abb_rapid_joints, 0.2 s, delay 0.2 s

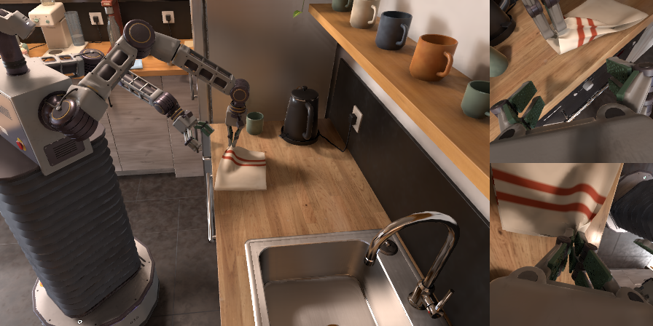R joints 121 -11 136 88 52 66 93, 567 -456 77, -8 11 -99, -55 82 13, 4. L joints 84 -1 -104 81 67 -26 24, 519 -338 50, 22 -75 -62, -96 -29 0, 112. Torso joints 387. Camera -359 -1255 898, 62 49 -61, 63 -78 1
T_ROB_R: MoveAbsJ [121.4,-10.9,135.5,88.4,51.9,65.7,92.5], vmax, fine, tool0;
T_ROB_R: g_MoveTo 4.5;
T_ROB_L: MoveAbsJ [84.1,-1.2,-103.5,81.4,67.2,-26.1,23.5], vmax, fine, tool0;
T_ROB_L: g_MoveTo 112.0;
Set_torso [386.6];

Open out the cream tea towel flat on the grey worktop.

T_ROB_R: MoveAbsJ [121.5,-11.2,135.6,88.6,51.9,65.7,92.6], vmax, fine, tool0;
T_ROB_R: g_MoveTo 0.0;
